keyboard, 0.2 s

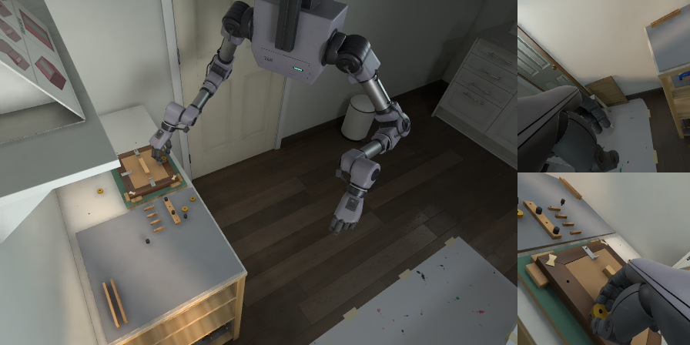R -355 1079 1057, -1 100 -2, -64 -2 -77, 17, tips 15 30 124, 22 63 125, 5 61 125, -12 42 56, -27 39 52. L 348 940 635, -1 100 0, 47 1 88, 34, tips 15 -23 124, 23 -71 125, 5 -71 125, -11 -40 66, -27 -38 60. Base. Camera 1142, 6 73 68, 100 -8 0

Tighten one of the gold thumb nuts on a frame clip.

R> a1 s1 e23 x15
